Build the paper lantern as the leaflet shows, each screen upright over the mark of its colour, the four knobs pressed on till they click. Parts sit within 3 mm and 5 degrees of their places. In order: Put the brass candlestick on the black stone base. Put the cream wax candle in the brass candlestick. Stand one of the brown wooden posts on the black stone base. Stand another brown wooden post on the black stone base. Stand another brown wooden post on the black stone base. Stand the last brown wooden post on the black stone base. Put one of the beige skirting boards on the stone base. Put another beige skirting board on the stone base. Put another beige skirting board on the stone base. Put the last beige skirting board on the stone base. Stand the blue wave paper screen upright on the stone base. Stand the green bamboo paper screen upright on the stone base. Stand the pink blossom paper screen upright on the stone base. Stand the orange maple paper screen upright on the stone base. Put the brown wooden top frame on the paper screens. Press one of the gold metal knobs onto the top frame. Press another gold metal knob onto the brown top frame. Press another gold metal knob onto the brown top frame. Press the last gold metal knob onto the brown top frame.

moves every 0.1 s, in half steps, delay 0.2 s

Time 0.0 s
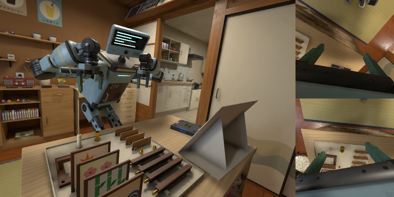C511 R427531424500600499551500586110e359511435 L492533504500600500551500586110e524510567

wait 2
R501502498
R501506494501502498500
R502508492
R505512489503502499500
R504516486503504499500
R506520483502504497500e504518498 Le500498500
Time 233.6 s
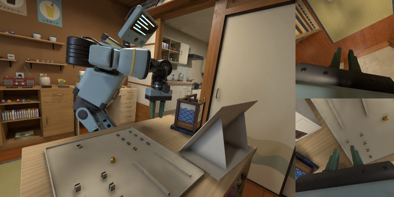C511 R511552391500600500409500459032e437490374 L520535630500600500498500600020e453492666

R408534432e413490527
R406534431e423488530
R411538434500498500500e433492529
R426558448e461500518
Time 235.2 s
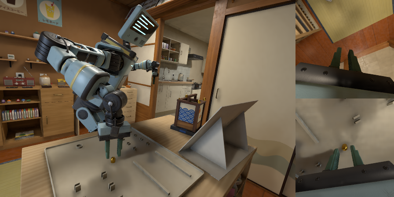C511 R473585364500600500410500456032e410489381 L520535630500600500498500600020e453491666

hold
hold
R500500500500500500468
hold
hold
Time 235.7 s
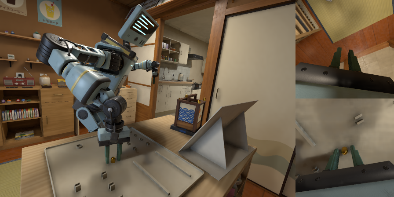C511 R473589364500600500410500456032e412491380 L520535630500600500498500600020e453491666

hold
hold
hold
R511484513
R524468529
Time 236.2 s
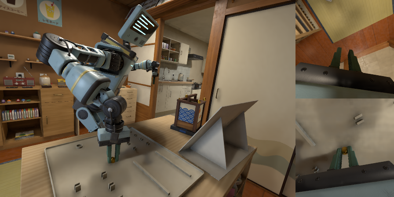C511 R473589364500600500410500456017e412491380 L520535630500600500498500600020e453491666

R543458552
R559452571500502500500e527502491
R570450580e536510487
R570450580e547508484
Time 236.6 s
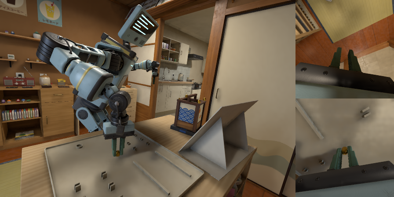C511 R478583370500600500410500456017e413489380 L520535630500600500498500600020e453491666

R569450582502502501500e555508482
R568450584e567508482
R571448583e578510484
R569450582
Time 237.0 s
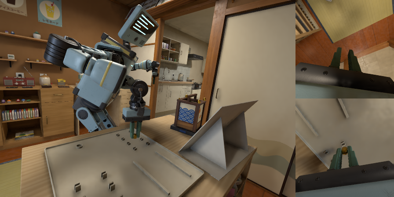C511 R493572388500600500409500458017e422491377 L520534630500600500498500600020e453491666

R569450582500502500500
R570450580
R571450583
R569450582
